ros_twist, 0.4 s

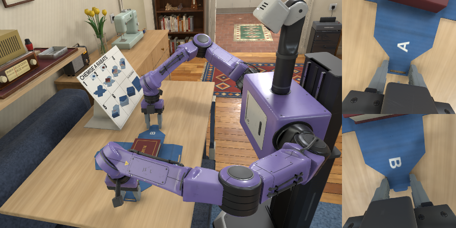R 516 -190 14, 3 15 -99, 98 -21 0, 45. L 601 198 15, -5 -21 -98, -98 21 1, 45. Base. Camera 457 771 685, -2 -84 -54, -100 7 -7

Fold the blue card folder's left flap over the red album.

right_twist: {linear: {x: 0.000, y: 0.000, z: 0.000}, angular: {x: 0.00, y: 0.00, z: 0.00}}
right_gripper: {position: 0.043}
left_twist: {linear: {x: -0.001, y: -0.004, z: 0.068}, angular: {x: -0.24, y: 0.04, z: 0.00}}
left_gripper: {position: 0.042}
cmd_vel: {linear: {x: 0.000, y: 0.000}, angular: {z: 0.000}}
